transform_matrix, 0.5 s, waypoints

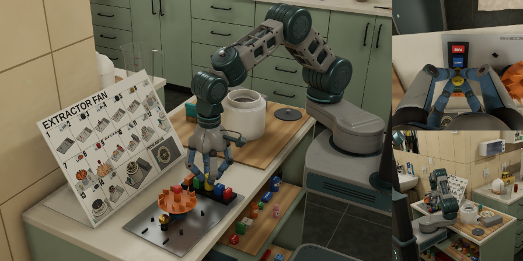R 370 327 63, 0 0 -100, 76 65 0, 20, tips 0 -19 157, 19 0 157, 0 20 157, -19 0 157. Base. Camera -175 1287 797, 46 -75 -47, -86 -51 -1
matrix: -0.650 0.760 -0.002 0.370 0.760 0.650 -0.002 0.327 0.000 -0.003 -1.000 0.063; gripper: 0.020; thumb: 0.000 -0.019 0.157; index: 0.019 0.000 0.157; middle: 0.000 0.020 0.157; ring: -0.019 0.000 0.157
base: 0.000 0.000 0.000

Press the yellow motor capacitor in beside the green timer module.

matrix: -0.650 0.760 -0.002 0.370 0.760 0.650 -0.002 0.327 0.000 -0.002 -1.000 0.059; gripper: 0.005; thumb: 0.000 -0.008 0.152; index: -0.002 0.001 0.146; middle: 0.000 -0.001 0.146; ring: 0.002 0.001 0.144
